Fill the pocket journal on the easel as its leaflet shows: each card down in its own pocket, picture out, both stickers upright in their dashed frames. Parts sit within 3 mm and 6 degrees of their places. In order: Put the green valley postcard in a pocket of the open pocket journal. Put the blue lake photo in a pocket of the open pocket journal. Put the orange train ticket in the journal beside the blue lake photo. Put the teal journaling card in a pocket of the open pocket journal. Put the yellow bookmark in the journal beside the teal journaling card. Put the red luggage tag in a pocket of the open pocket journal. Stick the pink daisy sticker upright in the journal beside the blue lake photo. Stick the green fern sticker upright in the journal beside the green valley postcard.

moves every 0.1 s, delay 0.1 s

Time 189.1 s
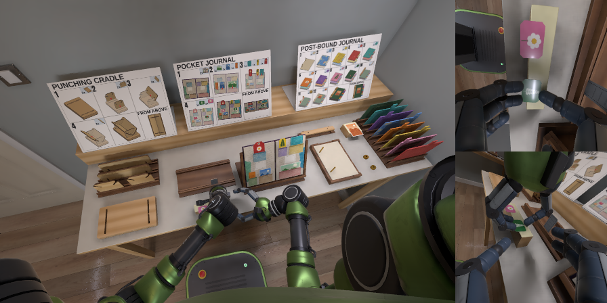C558 R508703316411529535519452586065t500458645i512541647m488540646e547652230 L491710315498600507480493598020t500519629i512482630m488482631e438655229

Lt500498499i500502499m500502499
Lt500500501i500500501m500500501
Lt500498500i500502500m500502500
Lt500501501i500500501m500500501
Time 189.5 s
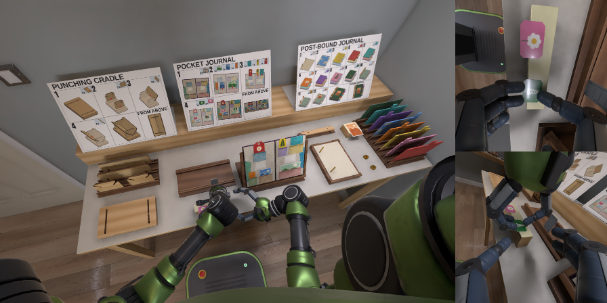C558 R508703316411529535519452586065t500458645i512541647m488540646e547652230 L491710315498600507480493598017t500517629i512483630m488483630e438655229

Lt500501501
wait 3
Lt500501501
hold
L500501500
Lt500502501
hold
hold
Lt500506501i500496500m500496500
Lt500507501
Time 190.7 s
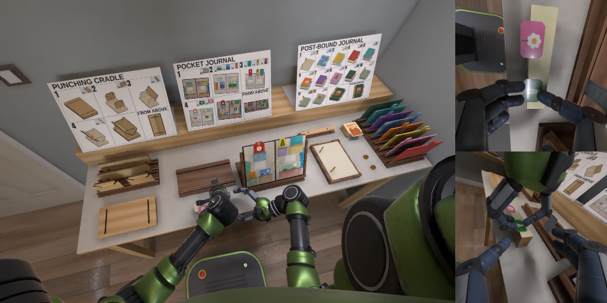C558 R508703316411529535519452586065t500458645i512541647m488540646e547652231 L491710315498600507480493598019t500518629i512482631m488482631e438655230

hold
Li500499500m500499500
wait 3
L499501500502500500500t500501501
L499501500503501500500
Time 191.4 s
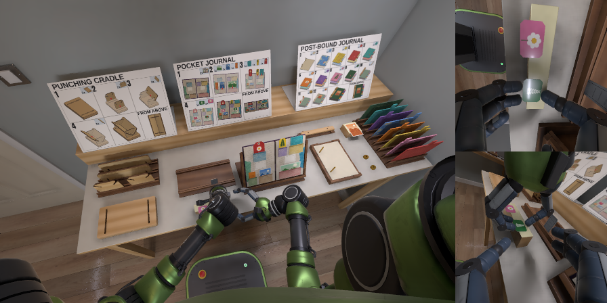C558 R508703316411529535519452586065t500458645i512541647m488540646e547652231 L491710316498600507480492598026t500523629i512480631m488480631e438655230

L499502500504501501500
Lt500501501
Lt500500501
hold
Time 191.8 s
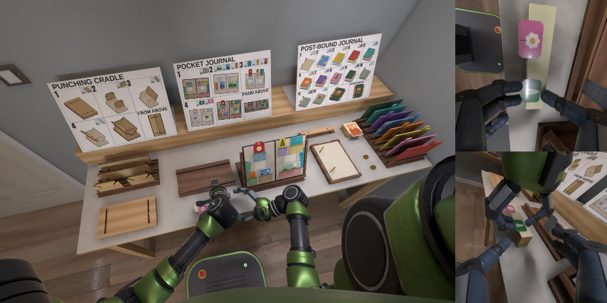C558 R508703316411529535519452586065t500458645i512541647m488540646e547652231 L491710316498599511481489598026t500522630i512480631m488480631e437655229

hold
Lt500499499i500501499m500501499
L500502500
hold
Lt500499500i500501500m500501500
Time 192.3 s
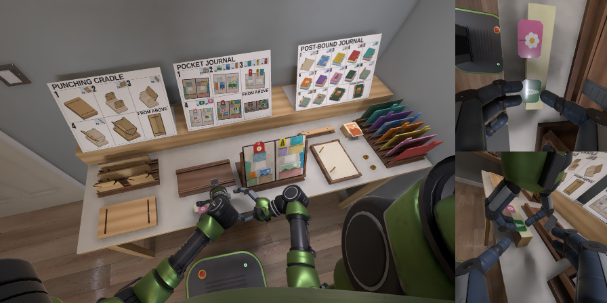C558 R508703316411529535519452586065t500458645i512541647m488540646e547652230 L491710316498599511481489598024t500521629i512480630m488480630e437655229

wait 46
L499501500
hold
hold
hold
L499501500501499500500
L499501500502499500500
L499501500503500500500
L499502500504500501500
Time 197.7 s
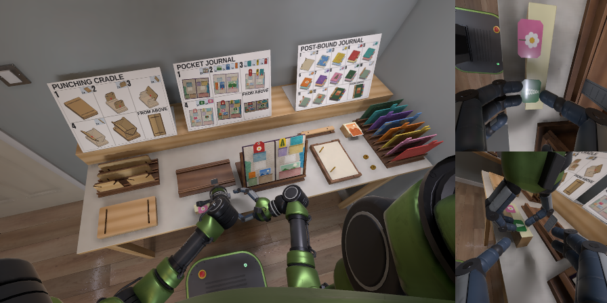C558 R508703316411529535519452586065t500458645i512541647m488540646e547652231 L491710316498599512480488597024t500520629i512480630m488480630e437655229

L499501500504500501500
hold
hold
hold
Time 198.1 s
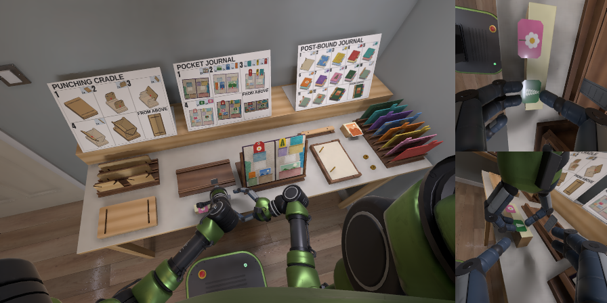C558 R508703316411529535519452586065t500458645i512541647m488540646e547652231 L491711316497599516481484597024t500520629i512480630m488480630e436655228

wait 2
L499501501
L499501501502500500500
L500501501503500500500
L500501501504500501500
L500501501504500501500
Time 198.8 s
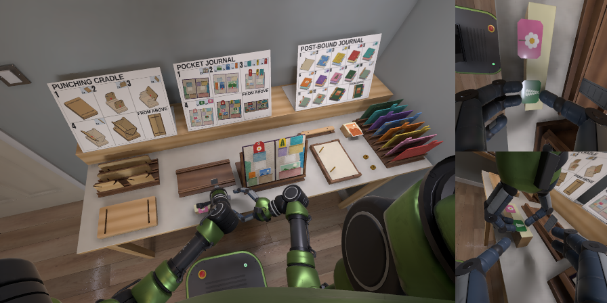C558 R508703316411529535519452586065t500458645i512541647m488540646e547652231 L491711316497598518481482596024t500520629i512480630m488480630e436655228

hold
hold
hold
hold
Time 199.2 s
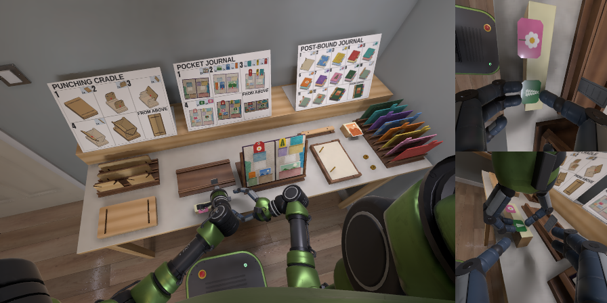C558 R508703316411529535519452586065t500458645i512541647m488540646e547652231 L491711316496598521481479596024t500520629i512479631m488479631e435655227

L499499501498500499500t500499499i500503499m500503499
L499499501495500499500
L499498501493500499500
L500498502493500498500t500499500
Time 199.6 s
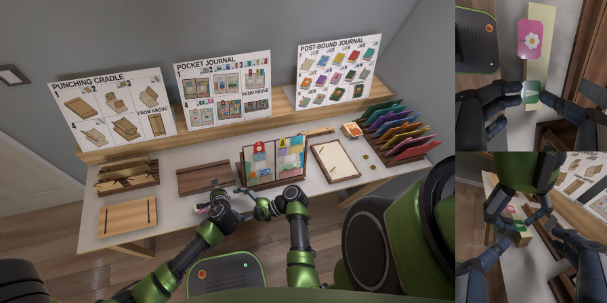C558 R508703316411529535519452586065t500458645i512541647m488540646e547652231 L491711316497599516481484597023t500519628i512480630m488480630e436655228

L500498502495500499500
L499499502
Lt500501501i500501500m500501500
L499500502499500500500
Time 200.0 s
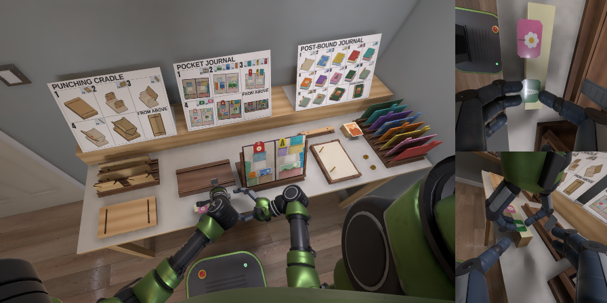C558 R508703316411529535519452586065t500458645i512541647m488540646e547652231 L491710316498599512481487597022t500519628i512480630m488480630e437655229

L499500502t500501501
Lt500501501i500502500m500502500
Li500503500
Lm500503500
hold
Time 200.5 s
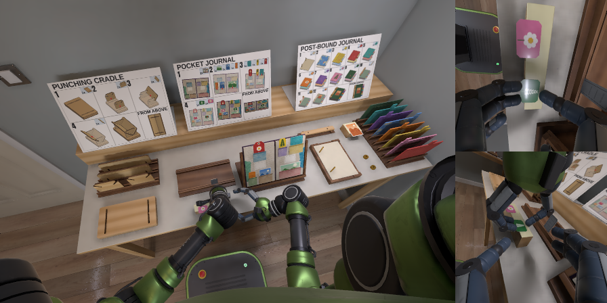C558 R508703316411529535519452586065t500458645i512541647m488540646e547652231 L491710317498599512481488597024t500520629i512479631m488479631e437655229

Li500504500m500504500
Lt500499499i500503499m500502499
Lt500497499m500503499
Lt500500501m500501500
L500500500
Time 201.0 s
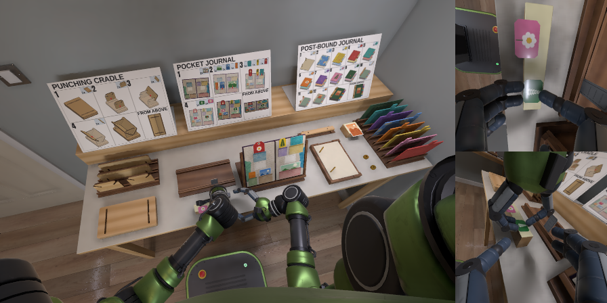C558 R508703316411529535519452586065t500458645i512541647m488540646e547652231 L491710317498599512481488597020t500519628i512482630m488482630e438655229

L500501500
hold
hold
hold
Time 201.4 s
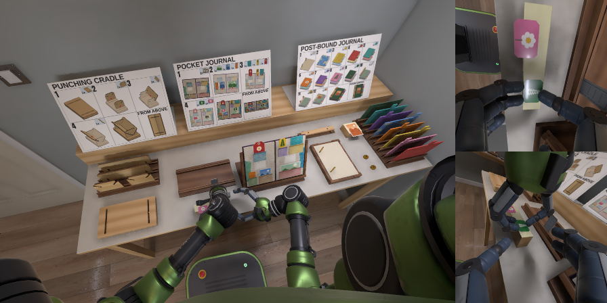C558 R508703316411529535519452586065t500458645i512541647m488540646e547652231 L491710317498599512481488597020t500518629i512481631m488482631e438655229

L500502500
Lt500502502i500500501
Lm500499500
hold
Lt500503502
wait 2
L500500500
L500499500t500508502i500496500m500496500
L500499501498500499500t500510502i500494500m500495500
L500499501496500499500t500507501
L500499501495500499500t500501499i500498500
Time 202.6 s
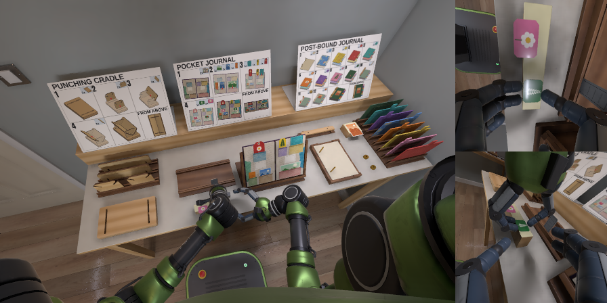C558 R508703316411529535519452586065t500458645i512541647m488540646e547652231 L491710317498599510480490598033t500527631i512477631m488477631e438655230

L499499501495500499500t500498499
L499499501496500499500t500498499
hold
L500501499
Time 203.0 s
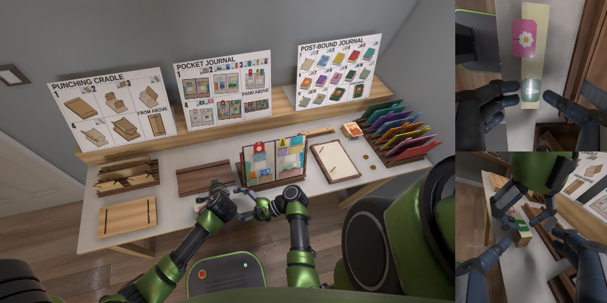C558 R508703316411529535519452586065t500458645i512541647m488540646e547652230 L490710318499600506480494598032t500525630i512476631m488476631e440655231

L500502499
L500503499
L500503499
hold
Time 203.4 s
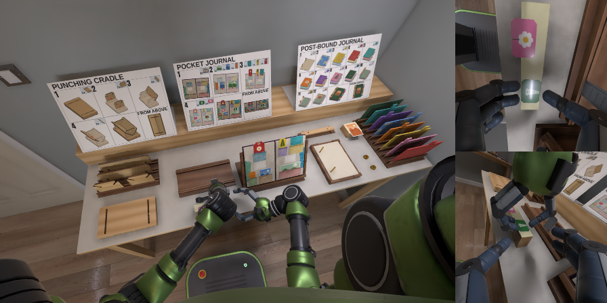C558 R508703316411529535519452586065t500458645i512541647m488540646e547652230 L490711318499600505481495598032t500525630i512476631m488476631e440655231

hold
hold
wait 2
L499499499t500495500i500505500m500505500
hold
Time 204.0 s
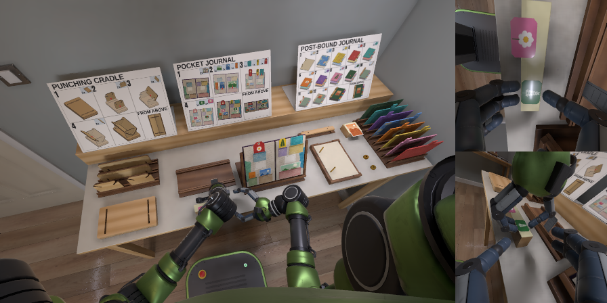C558 R508703316411529535519452586065t500458645i512541647m488540646e547652230 L490711318499600505480495598030t500524630i512477631m488477631e440655231

Lt500495500i500506500m500505500
Lt500499499i500502499m500501499
Lt500497498i500503498m500502498
Lt500496497i500504497m500503498
